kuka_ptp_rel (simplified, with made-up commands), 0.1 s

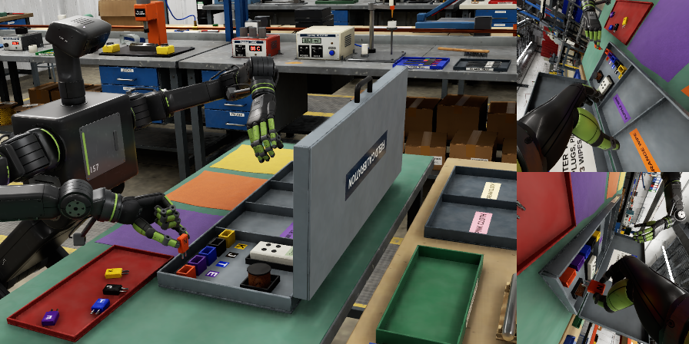R joints 115 84 -119 123 -80 19 98, 491 -259 109, 87 2 -49, -2 100 0, 11, tips 16 29 124, 15 65 125, 6 45 62, -10 43 56, -22 42 51. L joints 100 47 -78 96 106 -66 -46, 525 130 182, 41 1 -91, -2 100 1, 90, tips 15 6 124, 21 -99 126, 4 -100 126, -13 -100 122, -28 -100 105. Torso joints 290. Base. Camera 1185 -1250 679, -42 84 -34, 90 44 -5

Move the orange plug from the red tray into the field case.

R: PTP_REL {A1 -0.72, A2 -0.01, A3 -0.54, A4 0.13, A5 -1.70, A6 -1.44, A7 0.79}
R: GRIP(0.0)
